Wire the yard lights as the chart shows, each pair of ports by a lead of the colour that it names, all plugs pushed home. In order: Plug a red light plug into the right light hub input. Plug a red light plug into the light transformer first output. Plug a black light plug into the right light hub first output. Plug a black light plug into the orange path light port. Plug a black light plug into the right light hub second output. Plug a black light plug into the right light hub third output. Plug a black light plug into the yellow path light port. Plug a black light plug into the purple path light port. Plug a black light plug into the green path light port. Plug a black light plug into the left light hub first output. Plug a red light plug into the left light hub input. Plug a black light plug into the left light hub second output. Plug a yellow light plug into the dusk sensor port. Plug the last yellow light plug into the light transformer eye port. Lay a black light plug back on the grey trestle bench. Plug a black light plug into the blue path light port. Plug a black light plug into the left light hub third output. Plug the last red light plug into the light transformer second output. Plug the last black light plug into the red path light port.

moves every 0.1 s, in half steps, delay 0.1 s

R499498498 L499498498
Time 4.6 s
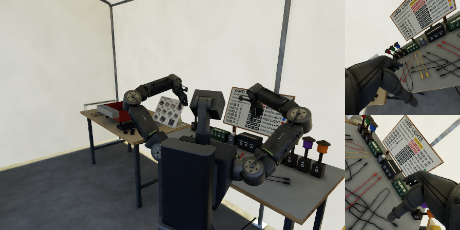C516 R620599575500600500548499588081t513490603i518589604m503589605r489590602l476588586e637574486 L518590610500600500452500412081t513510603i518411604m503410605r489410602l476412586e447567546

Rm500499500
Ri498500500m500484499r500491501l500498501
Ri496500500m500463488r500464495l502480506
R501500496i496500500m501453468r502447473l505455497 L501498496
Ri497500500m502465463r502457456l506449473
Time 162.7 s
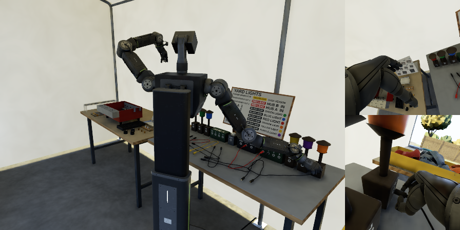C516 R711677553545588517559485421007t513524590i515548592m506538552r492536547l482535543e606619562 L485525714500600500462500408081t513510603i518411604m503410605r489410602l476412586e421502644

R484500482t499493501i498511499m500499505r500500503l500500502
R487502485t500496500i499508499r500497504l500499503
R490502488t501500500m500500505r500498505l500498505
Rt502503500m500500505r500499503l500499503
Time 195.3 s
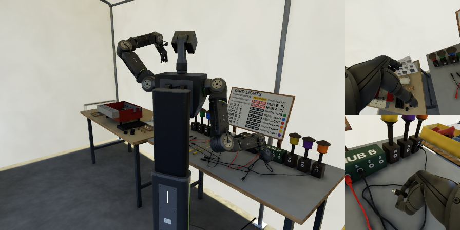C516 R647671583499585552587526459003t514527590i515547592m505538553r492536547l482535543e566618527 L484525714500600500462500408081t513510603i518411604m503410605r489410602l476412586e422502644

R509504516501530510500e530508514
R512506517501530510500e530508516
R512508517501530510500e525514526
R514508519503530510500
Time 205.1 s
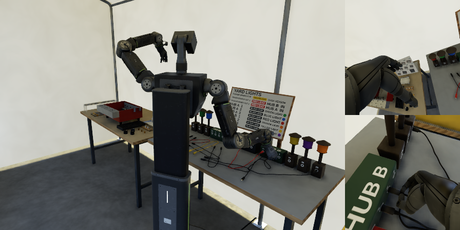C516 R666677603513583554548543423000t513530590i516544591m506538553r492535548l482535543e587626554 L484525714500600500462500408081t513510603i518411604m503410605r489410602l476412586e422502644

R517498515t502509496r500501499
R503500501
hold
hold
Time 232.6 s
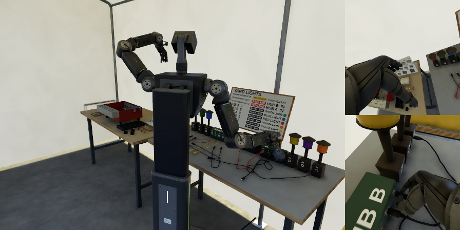C516 R676676598518579558551544426002t515526590i516544593m506537553r492536547l482535543e590625553 L484525714500600500462500408081t513510603i518411604m503410605r489410602l476412586e422502644

R507498510
R498498501
hold
R497500499t502508498
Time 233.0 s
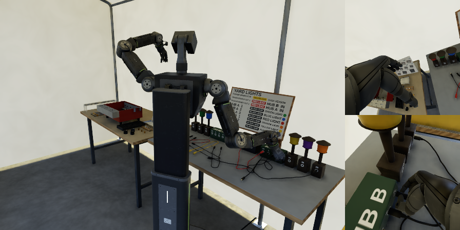C516 R676676598518579559551544426002t514526590i516545593m506537553r492536547l482535543e590625554 L484525714500600500462500408081t513510603i518411604m503410605r489410602l476412586e422502644

hold
hold
hold
hold
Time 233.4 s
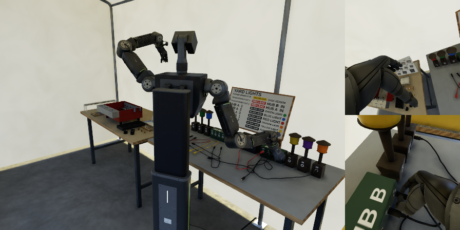C516 R676676598518579559551544426003t514526591i516544593m506537553r492536547l482535543e590625554 L484525714500600500462500408081t513510603i518411604m503410605r489410602l476412586e422502644

R498498501t501504499i502491494
R496500499t500501500i500499500
Rt500499500i500501500
Rt500498500i500502500
R492502496t500497500
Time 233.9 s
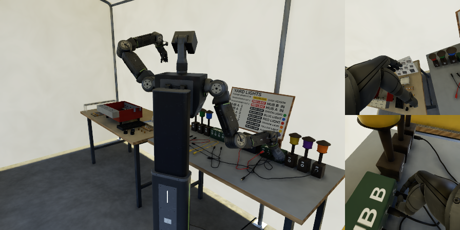C516 R676676598518579559551544426004t514525591i515546594m506537553r492536547l482535543e589625553 L484525714500600500462500408081t513510603i518411604m503410605r489410602l476412586e422502644

R487502492t500497500i500502500
R482502489t499492500i498512498m500499504r500499503l500499503
R479502486t499495500m500499506
R479502488t500498500i499508499m500499506r500498506l501498505
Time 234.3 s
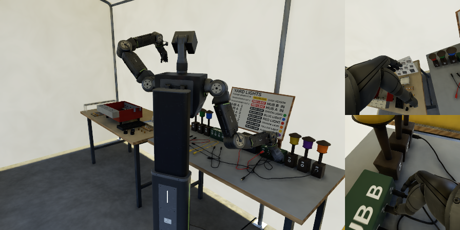C516 R673677597518579559551544426016t514518591i514556592m506536556r492535549l481534545e587626552 L484525714500600500462500408081t513510603i518411604m503410605r489410602l476412586e421502644

R484500490t500503500m499500505r500499503l500500503
R492500494t500504500i500499500m499500504l500500502
Rt500503500r500500502l500500501
Ri500499499r500500503l501499502
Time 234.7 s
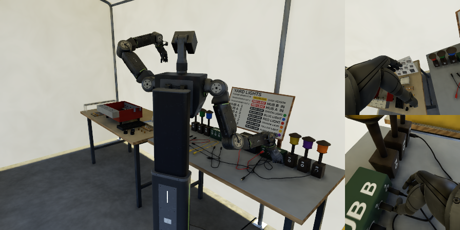C516 R671677596518579559551543426013t514521591i514558592m505536562r492534552l482534548e585626551 L484525714500600500462500408081t513510603i518411604m503410605r489410602l476412586e421502644

hold
Rl500500501
R499498498l500500501
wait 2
R501500497t501505499i501495500
R501502496
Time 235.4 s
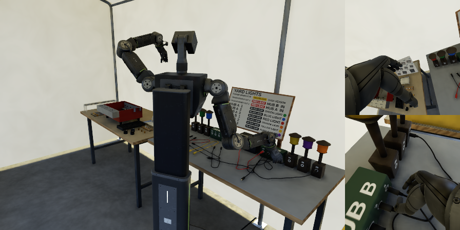C516 R671677596518579559551544426012t514522591i514557591m505536562r492534555l482533550e585626551 L484525714500600500462500408081t513510603i518411604m503410605r489410602l476412586e421502644

Rt501504500i501495500
Ri500495500
R499500498t500496500i500495500
Ri500495500
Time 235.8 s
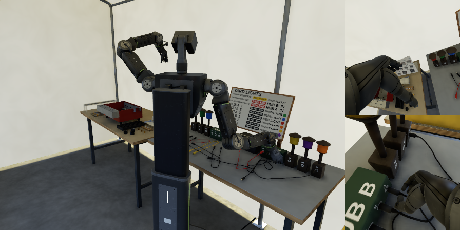C516 R671677595518579559551544426005t515526591i515551592m505536562r492534555l482533550e585626551 L484525714500600500462500408081t513510603i518411604m503410605r489410602l476412586e421502644

Ri501495500
Ri501495500
Ri501495499
Rt500503499i500498498l500500499
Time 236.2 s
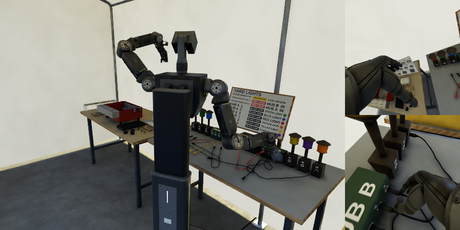C516 R671677595518579559551544426006t514522590i516545592m505536562r492534555l482533550e585626551 L484525714500600500462500408081t513510603i518411604m503410605r489410602l476412586e421502644

Rt500502501i500498500l501500500
Rt500504500l501500500
Rt500504501l500500501
Rt500505500
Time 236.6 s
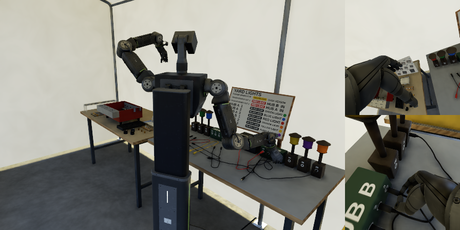C516 R671677595518579559551544426002t515525591i516543592m505536562r492534555l483533550e585626551 L484525714500600500462500408081t513510603i518411604m503410605r489410602l476412586e421502644

R503498501t500502499i500497498l499500500
R505498503t501505497i501494496m500500498r500500498l500500498
R506498505t501508496i502491494m500500497
R508498506t501510495i502490493r500500498l501500498
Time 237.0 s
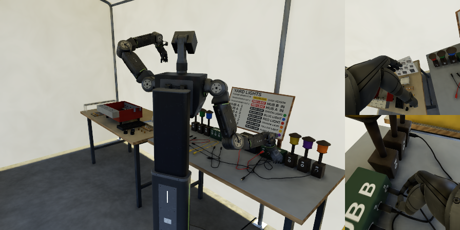C516 R671677595518579559551544426001t514526591i516543592m505536561r492534555l482533550e585626551 L484525714500600500462500408081t513510603i518411604m503410605r489410602l476412586e422502644

R509496508m500500497r500500498l501500498
R511496509r500500498
R512496511m500500497r500500498l500500498
R512496513r500500498l500500498
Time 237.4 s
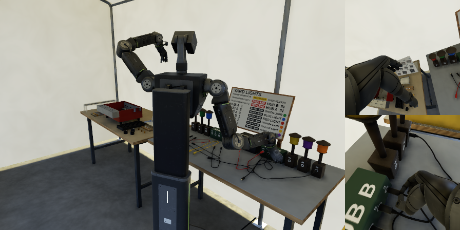C516 R672677595518579558551544426000t514528590i516543592m505536557r492534552l483533547e586626552 L484525714500600500462500408081t513510603i518411604m503410605r489410602l476412586e422502644

R512496511
R512496511m500500498r499500498l500500498
R512496511
R514496512
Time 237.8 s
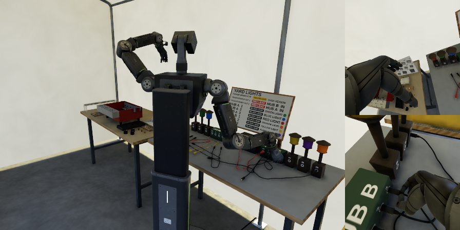C516 R673677596517579558551544426000t514528589i516543592m505536555r492534550l482533545e587626552 L484525714500600500462500408081t513510603i518411604m503410605r489410602l476412586e422502644

R517496514m500501498r500501498l500501499
R503500501500500500500
R501498502
hold
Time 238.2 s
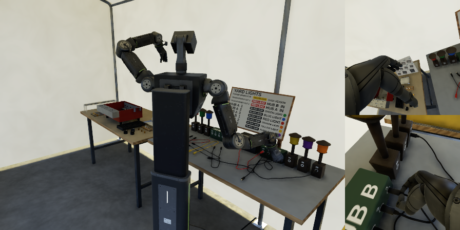C516 R673677596518579558551544426000t514528589i516543592m505537553r492535548l482534544e587626553 L484525713500600500462501408081t513510603i518411604m503410605r489410602l476412586e422502644

hold
hold
hold
R501494502501498497500
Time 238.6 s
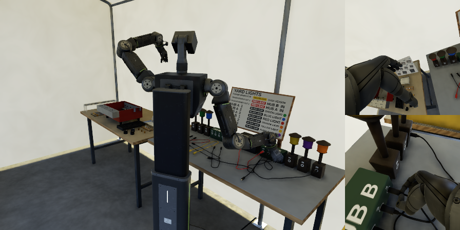C516 R673678596517580558550544425000t514528589i516543591m505537553r492535547l482534544e586626552 L484525714500600500462500408081t513510603i518411604m503410605r489410602l476412586e422502644

R498494501
hold
R496496499
hold
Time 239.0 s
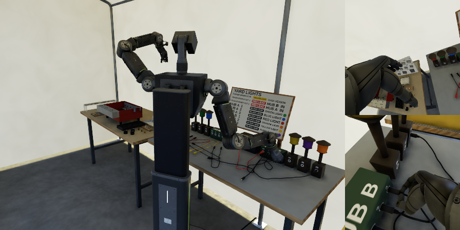C516 R672677596518579558551543426000t514529589i516543592m505537553r492535547l482534544e586626552 L485525714500600500462500408081t513510603i518411604m503410605r489410602l476412586e422502644

hold
hold
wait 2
Rt501507497i501492495m500500501r500501500l500501500
Rt500501500i500501498m500500504r500500503l500500502
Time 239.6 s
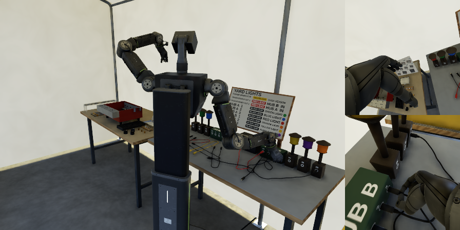C516 R672677596518579559551543426000t515529589i516543591m505537553r492535547l482534544e585626552 L485525714500600500462500408081t513510603i518411604m503410605r489410602l476412586e421502644

Rt500494502i498512500m500500505r500499507l500499503
Rt499492501i497515500m500500505l501498505
Rt499491501i497514501m500500505
Rt500496500i499507500m500500505r500500502l500500503
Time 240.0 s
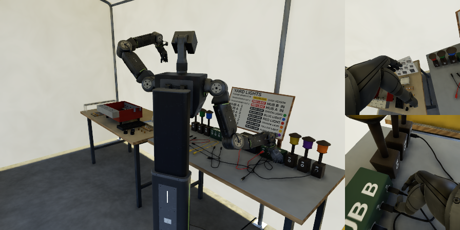C516 R672677596518579559551543426011t514523591i514555591m505537558r492534554l482533548e585626552 L484525714500600500462500408081t513510603i518411604m503410605r489410602l476412586e421502644

Ri500502500
Rr500500501l500500501
R499492496
R496480493
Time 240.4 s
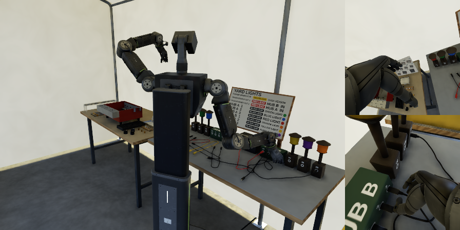C516 R672677596518579559551543426015t514520591i514559592m505537562r492534555l482533550e585626552 L484525714500600500462500408081t513510603i518411604m503410605r489410602l476412586e421502644

R493466490
R487458485
R487462485
R491476490
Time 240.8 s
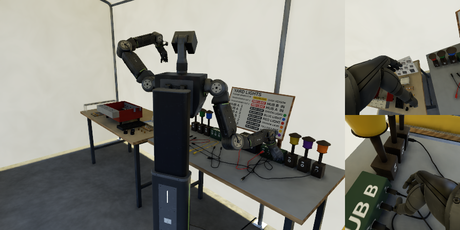C516 R671671594518579558551543426015t514520591i514559592m505537562r492534555l482533550e584626550 L484525714500600500462500408081t513510603i518411604m503410605r489410602l476412586e421502644

hold
hold
hold
R494498495497496499500
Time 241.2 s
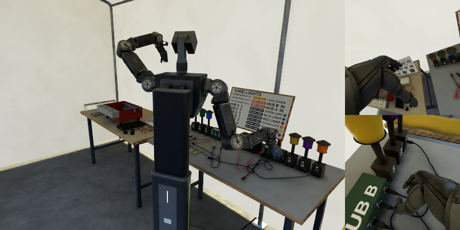C516 R670669594518579558551543426015t514520591i514559592m505537562r492534555l482533550e583626548 L484525714500600500462500408081t513510603i518411604m503410605r489410602l476412586e422502644

R489498491497492497500
R483496485494486494500
R477492480493482492500
R471492476491476490500
